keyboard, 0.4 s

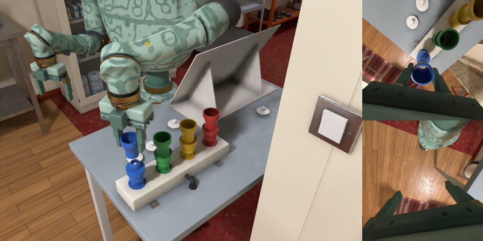R -453 591 960, 0 100 0, 94 0 -35, 110. L -123 491 569, 0 100 0, 93 0 -37, 47. Base. Camera 675, 0 60 80, 100 1 0

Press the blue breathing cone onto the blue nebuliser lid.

L> d1 f5 x9
